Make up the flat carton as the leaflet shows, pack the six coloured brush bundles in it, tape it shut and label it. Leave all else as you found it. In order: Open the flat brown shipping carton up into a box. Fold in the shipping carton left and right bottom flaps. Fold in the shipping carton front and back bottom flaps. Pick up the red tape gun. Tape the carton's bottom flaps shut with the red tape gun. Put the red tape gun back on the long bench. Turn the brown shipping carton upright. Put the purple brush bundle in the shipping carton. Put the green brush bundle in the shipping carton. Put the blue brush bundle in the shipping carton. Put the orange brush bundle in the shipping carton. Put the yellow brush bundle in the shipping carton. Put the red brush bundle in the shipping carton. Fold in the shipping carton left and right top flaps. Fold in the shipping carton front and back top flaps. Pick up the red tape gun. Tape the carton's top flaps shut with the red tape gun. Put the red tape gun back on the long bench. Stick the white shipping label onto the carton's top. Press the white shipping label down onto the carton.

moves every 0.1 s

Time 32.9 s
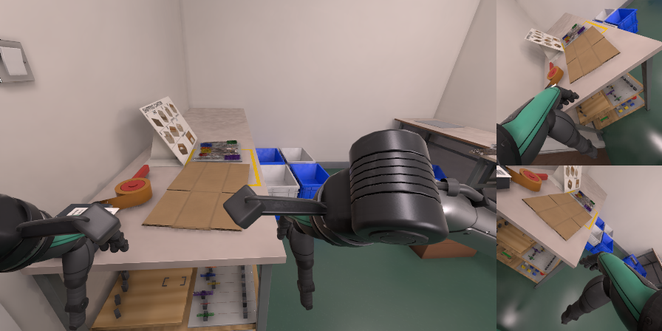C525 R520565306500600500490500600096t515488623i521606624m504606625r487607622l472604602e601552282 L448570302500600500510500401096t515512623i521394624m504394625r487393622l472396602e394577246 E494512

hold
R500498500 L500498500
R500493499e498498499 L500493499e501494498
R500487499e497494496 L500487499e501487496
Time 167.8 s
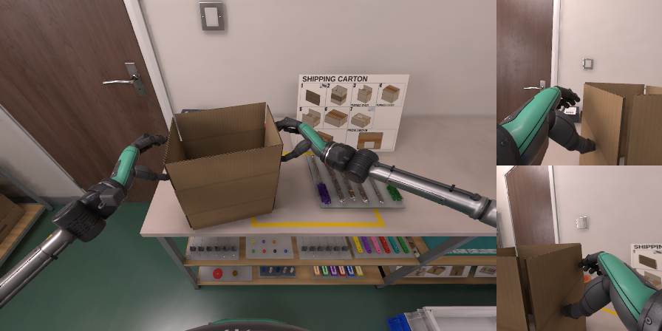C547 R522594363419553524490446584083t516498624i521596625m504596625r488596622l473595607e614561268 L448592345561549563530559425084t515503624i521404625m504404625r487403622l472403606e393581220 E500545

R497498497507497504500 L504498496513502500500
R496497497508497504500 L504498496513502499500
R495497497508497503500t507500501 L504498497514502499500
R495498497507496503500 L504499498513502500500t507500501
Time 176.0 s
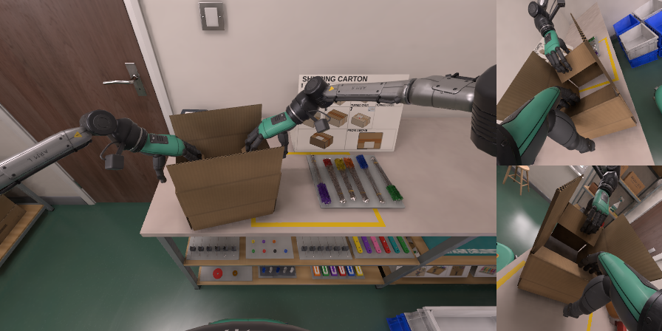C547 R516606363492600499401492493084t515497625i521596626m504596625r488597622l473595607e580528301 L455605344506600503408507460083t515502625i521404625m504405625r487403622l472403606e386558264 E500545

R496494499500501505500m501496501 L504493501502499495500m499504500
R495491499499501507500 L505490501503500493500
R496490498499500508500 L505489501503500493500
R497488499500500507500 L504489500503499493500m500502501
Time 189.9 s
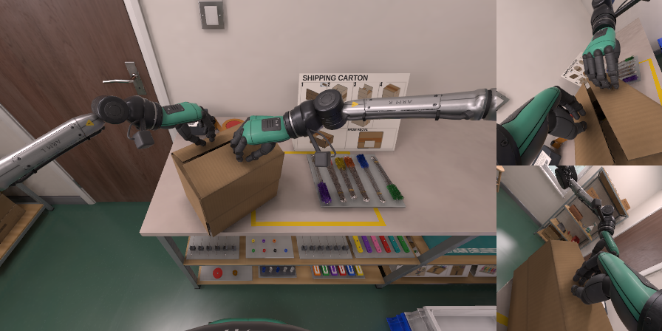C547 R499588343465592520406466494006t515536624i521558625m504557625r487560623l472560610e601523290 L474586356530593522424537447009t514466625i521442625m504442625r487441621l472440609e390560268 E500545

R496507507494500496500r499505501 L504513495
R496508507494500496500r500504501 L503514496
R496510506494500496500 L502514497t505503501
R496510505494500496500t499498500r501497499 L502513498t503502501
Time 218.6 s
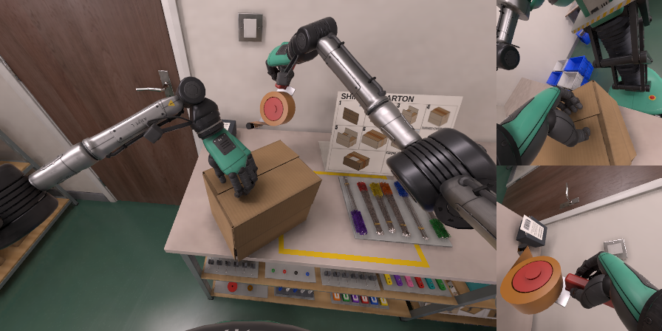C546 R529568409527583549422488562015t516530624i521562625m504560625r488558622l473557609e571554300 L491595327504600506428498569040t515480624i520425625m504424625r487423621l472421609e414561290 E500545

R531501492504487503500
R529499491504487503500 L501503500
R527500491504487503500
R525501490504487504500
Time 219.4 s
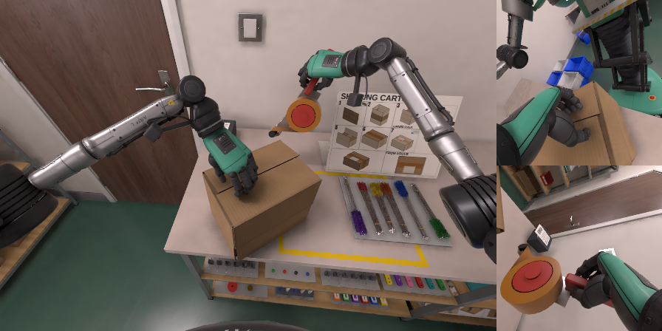C546 R550569403499576565407475527015t516530624i521561625m504560625r488558622l473557609e590563290 L491595327503600506428498569041t515481624i521425625m504424625r487423621l472421609e413561290 E500545

R521501490503487503500
R518501490503487503500l501500500
R518502490504487503500
R516503490504487503500 L499503500
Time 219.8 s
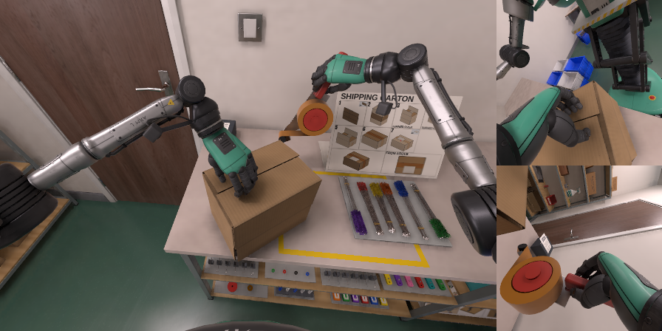C546 R557570399483572568405470508015t516530624i521561625m504560625r488558622l473557609e593564287 L491595327503600506428498569041t515481624i520425625m504424625r487423621l472421609e413561290 E500545

R515502489504487503500
R512502489504487503500
R511502489504488503500
R510502489504488503500l500498499 L499504500
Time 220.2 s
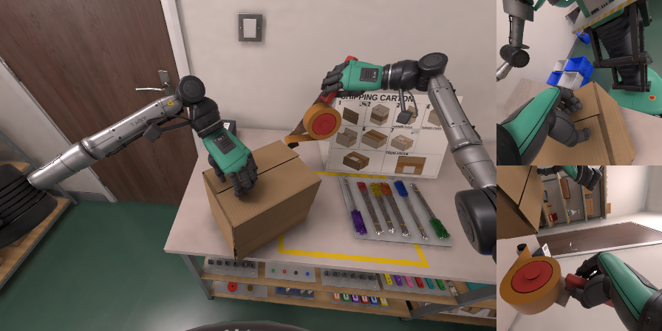C546 R562572394468566568407466488015t516530624i521561625m505560625r488558622l473557609e593564287 L491595327503600507428498569041t515481624i520425625m504424625r487423621l472421609e413561290 E500545

R509502488504487503500
R509502487504487503500 L499504501
R509503486503487503500 L499504501
R510503485503487503500
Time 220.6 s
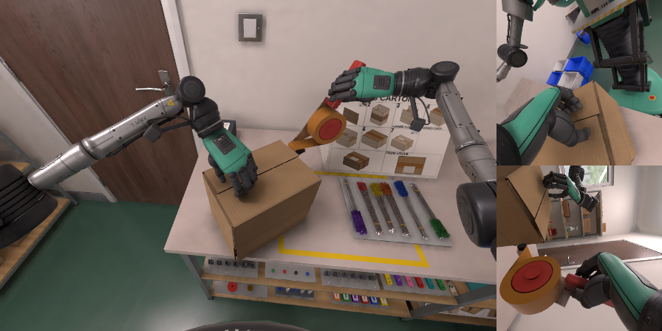C546 R566573389452560564412463469015t516530624i521561625m505560625r488558622l473557609e593561289 L491595327503600506428498569041t515480624i520425625m504424625r487423621l472421609e413561290 E500545

R510502483504487503500
R510502480504487502500
R511501476504487502500
R510501474503488502500
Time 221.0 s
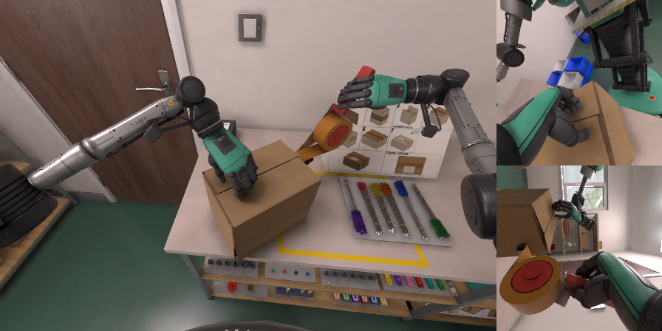C546 R570574380439554558421463451015t516530624i521561625m505560625r488558622l473557609e594559289 L491595327503600506428498569041t515480624i520425625m504424625r487423621l472421609e413561290 E500545

R507501482501492502500 L500504501
R502500493500497501500
hold
hold
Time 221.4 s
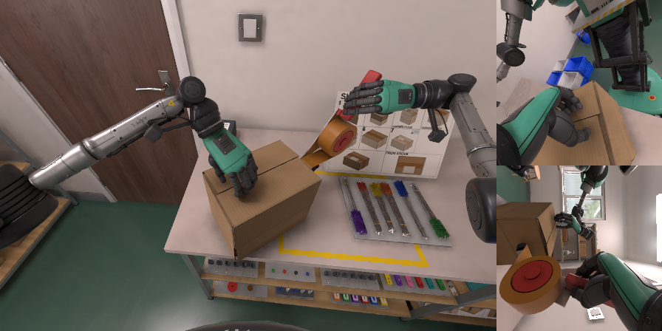C546 R571574376434552555425462445015t516530624i521561625m505560625r488558622l473557609e595560288 L491596327503600506428498569041t516480624i521425625m504424625r487423621l472421609e413561290 E500545

R500499500
hold
R499500499 L499504500
R497502499500500501500
R496504499500500502500 L499505501
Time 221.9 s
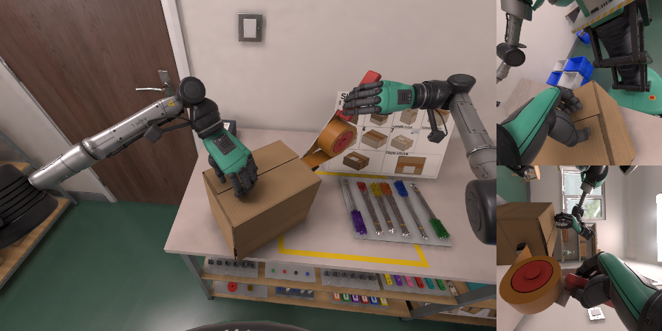C546 R571574375434552554425462445015t516530624i521561625m505560625r488558622l473557609e595560288 L491596327503600507428498569041t515480624i521425625m504424625r487423621l472421609e413561290 E500545

R495504499499500502500 L500505501
R495503498499500502500 L500505500
R495502498499500503500 L499505500
R495503498
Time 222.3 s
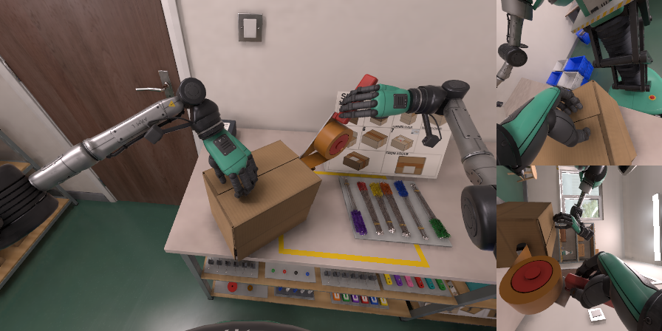C546 R569576375432550554427459446015t516530624i521561625m505560625r488558622l473557609e594563287 L491596327504600507428498569040t515480624i521425625m504424625r487423621l472421609e413561290 E500545

R495502497499500502500
R496501497
hold
hold
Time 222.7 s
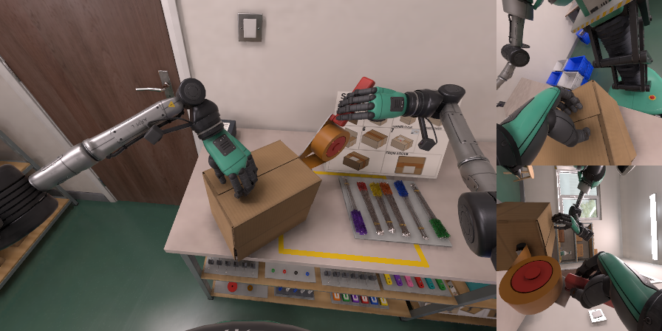C546 R567577374431549553427457446015t516530624i521561625m504560625r488558622l474557609e594565286 L491596327504600507428498569040t515480624i520425625m504424625r487423621l472421609e413561290 E500545

Rm500492497l502498499
hold
R500497500
R500495500
R500493500t503541479l500499500
R500492499
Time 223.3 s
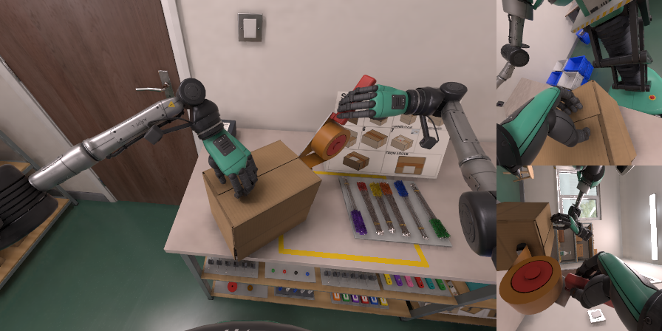C546 R567576374431549553427457446015t516530624i521561625m504560625r488558622l473557609e594565286 L491596327504600507428498569040t515480624i520425625m504424625r487423621l472421609e413561290 E500545

R499491499
R499492499501500499500e505499497
R499492500
R499492500
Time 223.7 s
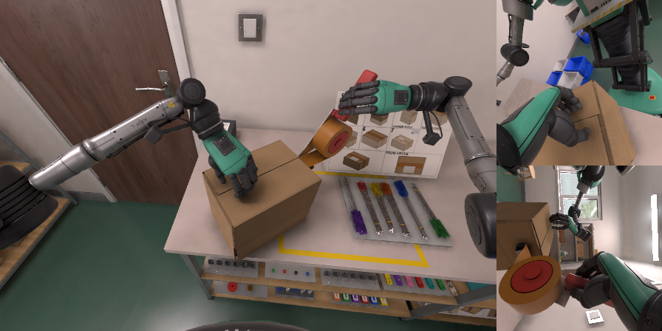C546 R567573373432550554427459446015t516530624i521561625m504560625r488558622l473557609e596564285 L491596327504600507428498569040t515480624i520425625m504424625r487423621l472421609e413561290 E500545

R499491500
R499491500
R499493500
hold
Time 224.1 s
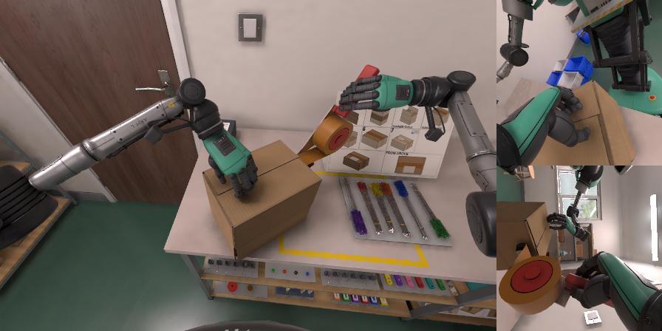C546 R567570373432550554427459446015t516530624i521561625m504560625r488558622l473557609e596564285 L491596327504600507428498569040t515480624i520425625m504424625r487423621l472421609e413561290 E500545

hold
hold
R501502500
R502504501
R502505502
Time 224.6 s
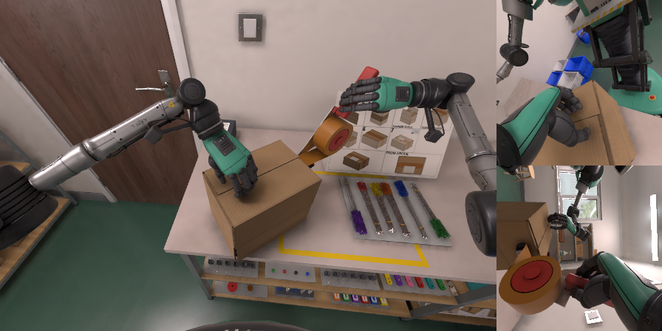C546 R567571374432550554427459446015t516530624i521561625m504560625r488558622l473557609e596563285 L491596327504600507428498569040t515480624i520425625m504424625r487423621l472421609e413561290 E500545

R502506503499500501500
R502506502
R502506502
R501507501500500501500
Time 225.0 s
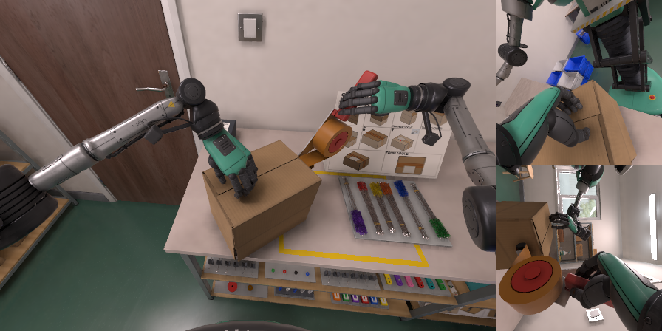C546 R568574375431549554427457446015t516530624i521561625m504560625r488558622l473557609e595562287 L491596327504600507428498569040t515480624i520425625m504424625r487423621l472421609e413561290 E500545

R501508500
R500508500499500501500
R500506500
R499503500
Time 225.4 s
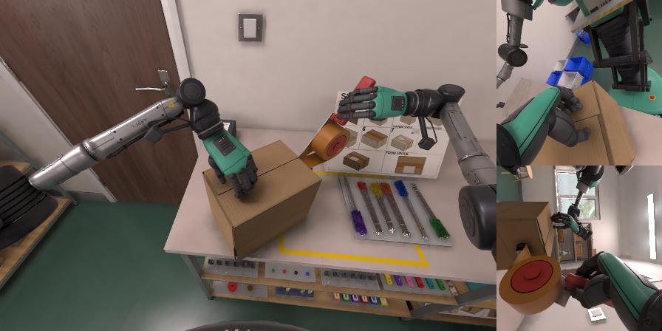C546 R568577375431549553428456446015t516530624i521561625m504560625r488558622l473557609e594562287 L491596327504600507428498569040t515480624i520425625m504424625r487423621l472421609e413561290 E500545

R498500499
R495498498
R494498496
hold
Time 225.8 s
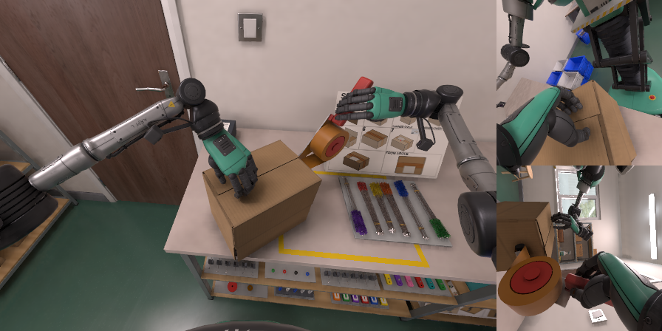C546 R566577374431549553428457446015t515530624i521561625m504560625r488559622l473558609e594565286 L491596327504600506428498569040t515480624i520425625m504424625r487423621l472421609e413561290 E500545

R498499498500500501500
Rt503541480i499479491m501491496r500493497l501497499
hold
hold
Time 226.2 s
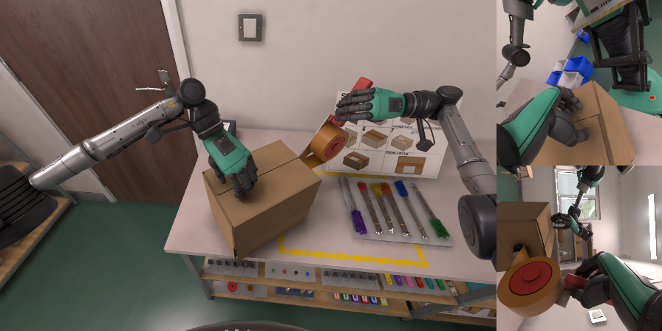C546 R566577373431549553428456446015t516530624i523561625m505560625r487559622l474558609e594565285 L491596327503600506428498569040t515480624i520425625m504424625r487423621l472421609e413561290 E500545

hold
hold
R499498500
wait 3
R498498499
R497496498
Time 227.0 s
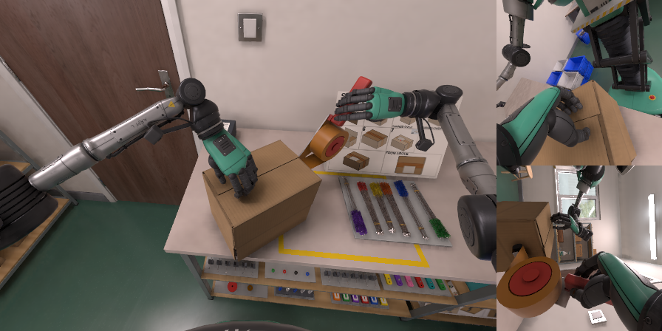C546 R565577373431549553428456446015t515530624i523561625m505560625r487559622l474558609e594566285 L491596327503600506428498569040t515480624i520425625m504424625r487423621l472421609e413561290 E500545

R497495498
R498494499
R499494499
R499493499
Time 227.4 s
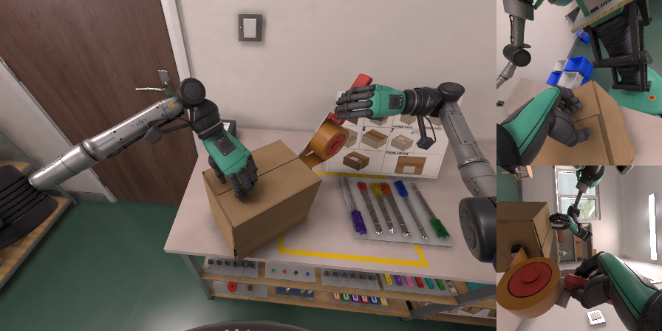C546 R565575373431549553428457446016t515530624i523560625m505560625r487559622l474559609e595566284 L491596327503600506428498569040t515480624i520425625m504424625r487423621l472421609e413561290 E500545

R499493499
R499493499500500500500
R499492499t505541480i497479491m499492497
R499492499
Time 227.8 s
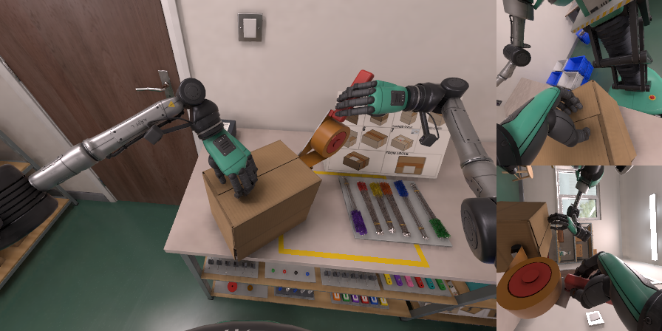C546 R565572373431549554427457446015t516529624i524560625m505560625r487559622l474559609e595566284 L491596327503600506428498569040t515480624i520425625m504424625r487423621l472421609e413561290 E500545

R499491500
R500491500
R500491500
R499491499500500500500
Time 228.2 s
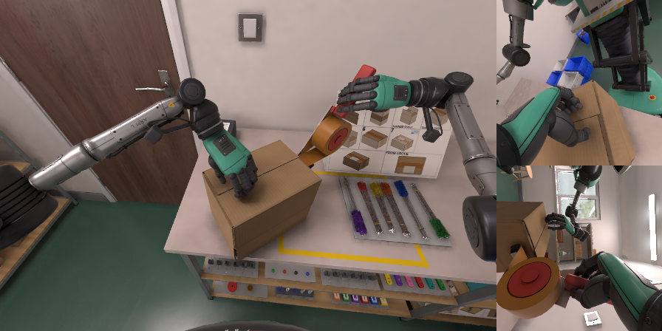C546 R565569373431549554427457446015t516529624i524560625m504560625r487559622l474559609e596565284 L491596327503600506428498569040t515480624i520425625m504424625r487423621l472421609e413561290 E500545

Ri495478490l500496499
hold
R500499500t505542479i498479491m501491496r502492497
Ri503483493
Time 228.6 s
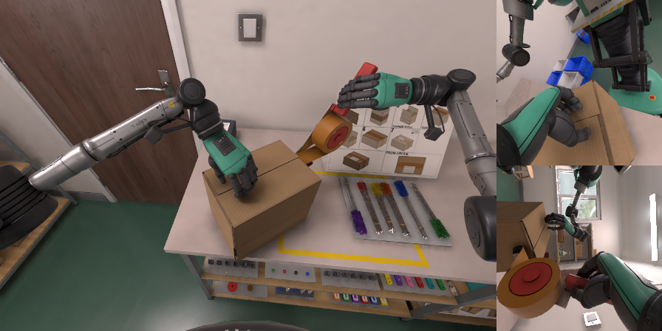C546 R565568373432550554427458446015t516530624i521560625m505560625r487559622l474558609e596565284 L491596327503600506428498569040t515480624i521425625m504424625r487423621l472421609e413561290 E500545

R500500500
R502504501499500502500t503541479i498480491m500492496r500493497l499496499
R504509502498500503500
R505511503
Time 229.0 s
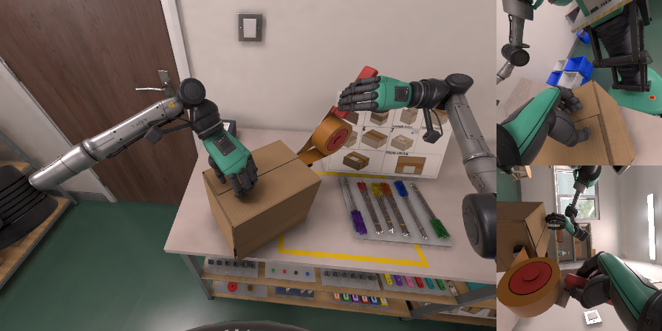C546 R566571373431549553428456447015t516530624i520561625m505560625r487558622l473557609e595565285 L491596327503600507428498569040t515480624i521425625m504424625r487423621l472421609e413561290 E500545

R505511503498500502500
R504509502498500503500
R503508501i500480492l500498499
R503507501499499502500
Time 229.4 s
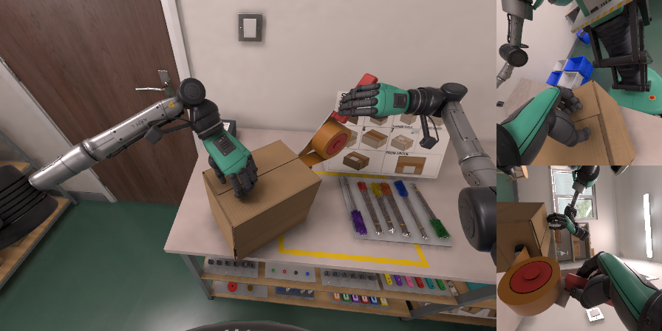C546 R568575374429548552429453447015t516530624i519561625m505560625r487558622l473557609e594563287 L491596327503600507428498569040t515480624i521425625m504424625r487423621l472421609e413561290 E500545

R502506501499499503500
R501505501498500503500
R501504501498500502500
R501502500498500502500
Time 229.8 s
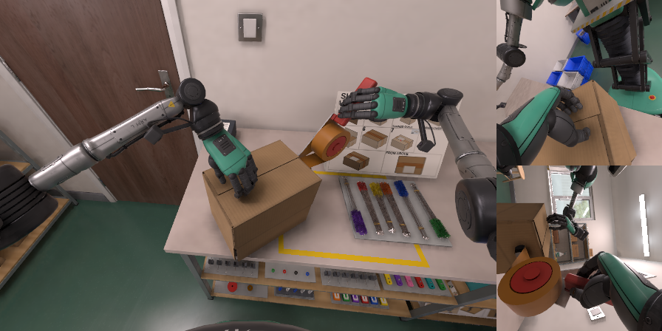C546 R569578375428547551431451447015t516530624i518561625m505560625r487558622l473557609e592561289 L491596327503600506428498569040t515480624i521425625m504424625r487423621l472421609e413561290 E500545

R500502500
R499501499499500502500
R497499498499500502500t502540480m500491496
R494499497
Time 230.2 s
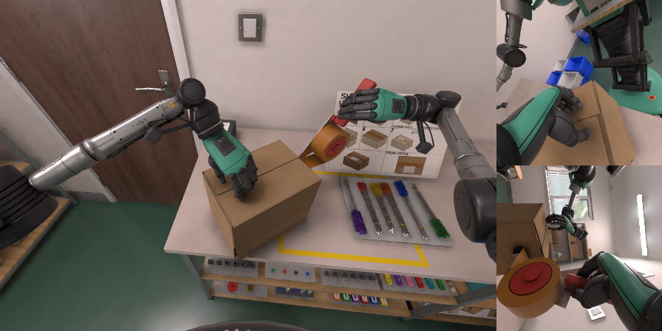C546 R568578374427546551432449448015t515530624i518561625m505560625r487559622l473558609e592561289 L491596327503600506428498569040t515480624i521425625m504424625r487423621l472421609e413561290 E500545

R492499496
R494498497
Rt504541480i502482492l500496499
R499499499
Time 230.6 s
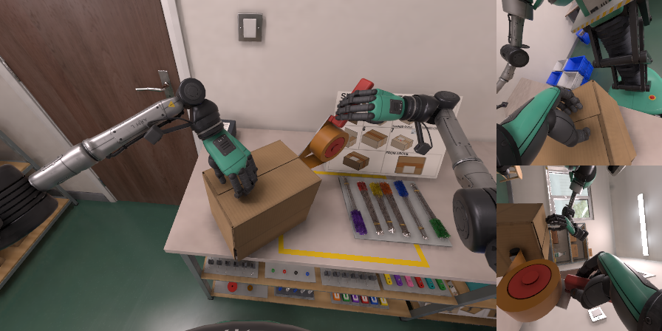C546 R566578373427546551431449448016t515529624i520560625m505560625r487559622l473560609e593564287 L491596327503600506428498569040t515480624i521425625m504424625r487423621l472421609e413561290 E500545

hold
hold
R499496499
R499493499
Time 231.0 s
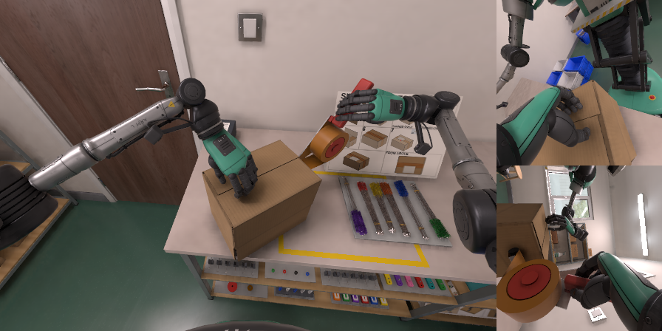C546 R566578373427546551431449448016t515529624i521560625m505560625r487559622l473560609e593565287 L491596327503600506428498569040t515480624i521425625m504424625r487423621l472421609e413561290 E500545

R499491500
R499492500
R499493499
R499493499
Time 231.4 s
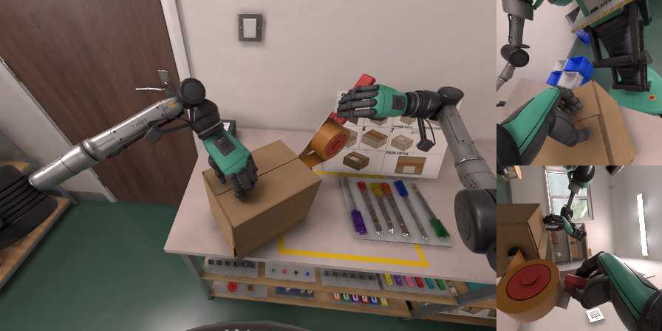C546 R566575373427546551431449448016t515529624i521560625m505560625r487560622l473560609e593565287 L491596327503600506428498569040t515480624i521425625m504424625r487423621l472421609e413561290 E500545

R499493499
R499493500
hold
R499497500t505541480i499482493l499494499
